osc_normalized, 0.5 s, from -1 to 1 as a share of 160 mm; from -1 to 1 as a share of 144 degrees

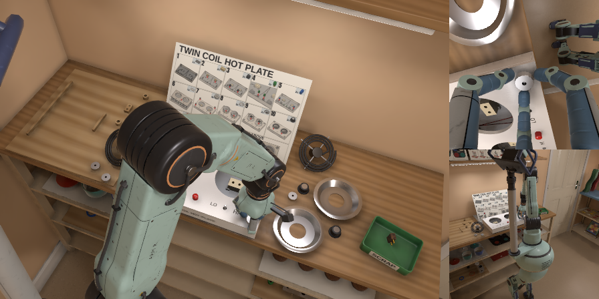R 315 -160 78, 1 0 -100, -70 72 -1, 32, tips 0 -24 147, 21 12 146, -21 12 147. Base. Camera -177 -218 1030, 57 17 -80, 35 -94 5

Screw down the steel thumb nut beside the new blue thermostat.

[0.000, 0.000, -0.003, 0.002, 0.000, -0.245, 0.90, 0.000, 0.057, -0.034, -0.080, -0.042, -0.049, 0.080, -0.051, -0.054, 0.000, 0.000, 0.000]
